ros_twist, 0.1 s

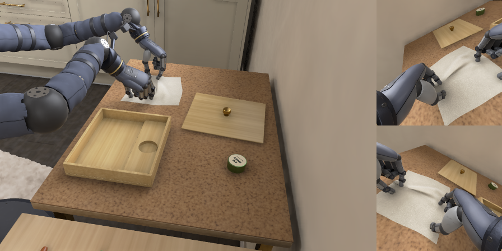R 609 185 15, 6 27 -96, 97 -23 0, 35, tips 14 12 124, 15 81 126, 6 44 74, -10 41 66, -21 39 59. L 661 323 14, -9 -26 -96, -94 33 0, 8, tips 15 -30 124, 15 -62 125, 7 -44 73, -9 -40 65, -21 -40 59. Base. Camera 619 -695 557, 14 78 -61, 99 -14 5

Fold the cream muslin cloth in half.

right_twist: {linear: {x: 0.015, y: 0.004, z: 0.047}, angular: {x: 0.00, y: 0.00, z: 0.00}}
right_gripper: {position: 0.041}
right_thumb: {thumb_x: 0.000, thumb_y: 0.000, thumb_z: 0.000}
right_index: {index_x: 0.001, index_y: 0.003, index_z: -0.012}
right_middle: {middle_x: 0.000, middle_y: 0.000, middle_z: 0.000}
right_ring: {ring_x: 0.000, ring_y: 0.000, ring_z: 0.000}
right_little: {little_x: 0.000, little_y: 0.000, little_z: 0.000}
left_twist: {linear: {x: -0.006, y: -0.003, z: 0.041}, angular: {x: 0.00, y: 0.00, z: 0.00}}
left_gripper: {position: 0.008}
left_thumb: {thumb_x: 0.000, thumb_y: 0.000, thumb_z: 0.000}
left_index: {index_x: 0.000, index_y: 0.000, index_z: 0.000}
left_middle: {middle_x: 0.000, middle_y: 0.000, middle_z: 0.000}
left_ring: {ring_x: 0.000, ring_y: 0.000, ring_z: 0.000}
left_little: {little_x: 0.000, little_y: 0.000, little_z: 0.000}
cmd_vel: {linear: {x: 0.000, y: 0.000}, angular: {z: 0.00}}
